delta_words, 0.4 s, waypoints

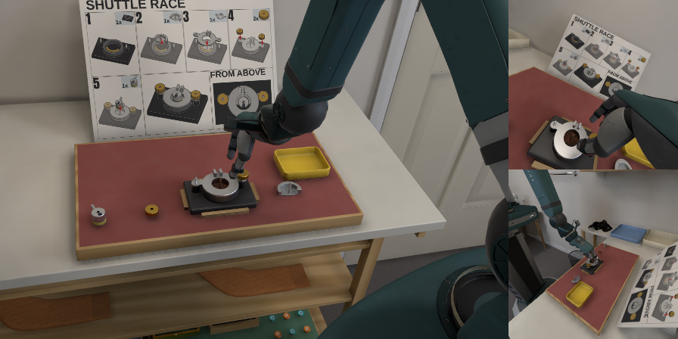R 17 583 761, -29 96 -1, -12 -3 99, 23, tips 15 20 125, 15 73 126, 6 43 74. Base. Camera 689, 6 62 79, 100 -9 0

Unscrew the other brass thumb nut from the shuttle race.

R right 18 away 9 tipnear 2 cw 7 tipleft 4 open 1t500500500i500500500m500500500 B500500500
